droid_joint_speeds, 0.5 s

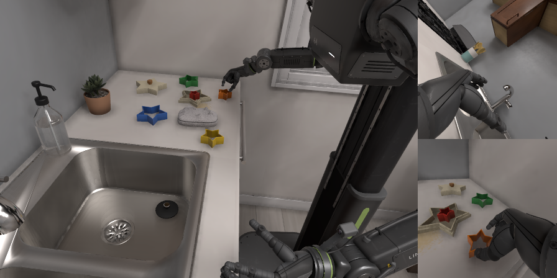R joints -45 22 29 116 23 -35 64, 301 -454 965, 46 27 -85, 51 -86 0, 30, tips 13 10 104, 13 69 105, 5 36 62, -9 34 55, -18 33 50. L joints -42 24 19 101 20 34 106, 345 409 1073, 84 -51 17, -52 -86 -3, 81, tips 13 10 103, 18 -89 104, 3 -89 105, -11 -90 102, -24 -88 86. Torso joints 930. Base. Camera 427 674 1472, -4 -82 -58, -100 2 5

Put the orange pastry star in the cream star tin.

[0.04, -0.02, -0.04, -0.09, -0.02, 0.07, -0.03, 0.62, 0.000, 0.000, 0.000, 0.000, 0.000, 0.000, 0.000, 0.000, 0.000, 0.000, 0.000, 0.000, 0.000, 0.000, 0.000, 0.00, 0.00, 0.00, 0.00, 0.00, 0.00, 0.00, 0.00, 0.000, 0.000, 0.000, 0.000, 0.000, 0.000, 0.000, 0.000, 0.000, 0.000, 0.000, 0.000, 0.000, 0.000, 0.000, 0.000, 0.000, 0.000, 0.000]
